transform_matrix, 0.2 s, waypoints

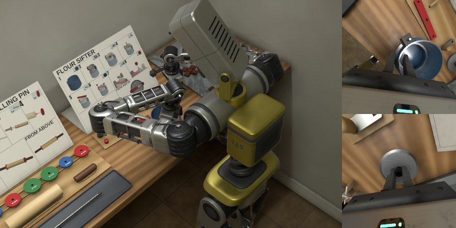R 502 -175 19, 0 0 -100, 96 -29 0, 18. L 322 62 112, 24 16 -96, 57 -82 0, 22. Base. Camera -673 900 1475, 53 -47 -71, -71 -71 -6
right matrix: 0.286 0.958 -0.002 0.502 0.958 -0.286 -0.003 -0.175 -0.003 -0.001 -1.000 0.019; gripper: 0.018
left matrix: 0.783 0.574 0.240 0.322 0.550 -0.819 0.165 0.062 0.291 0.003 -0.957 0.112; gripper: 0.022
base: 0.000 0.000 0.000

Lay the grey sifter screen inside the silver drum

right matrix: 0.286 0.958 -0.002 0.502 0.958 -0.286 -0.003 -0.175 -0.004 -0.001 -1.000 0.020; gripper: 0.000
left matrix: 0.783 0.574 0.240 0.322 0.550 -0.819 0.165 0.062 0.291 0.003 -0.957 0.113
